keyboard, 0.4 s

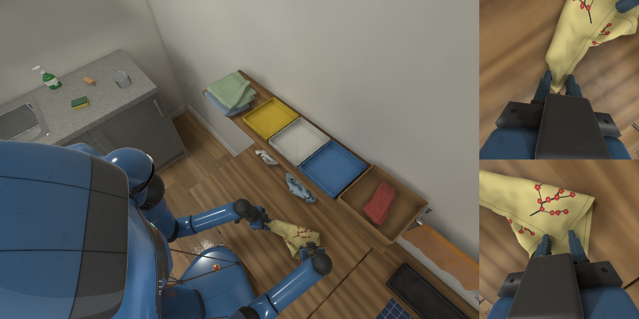R 203 1120 228, -2 91 41, 100 -1 6, 36. L 35 1120 341, 47 88 -5, -12 0 -99, 32. Base. Camera 1138, -7 84 54, 100 9 0

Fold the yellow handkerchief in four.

R> r1 x6 L> a1 f1 x5
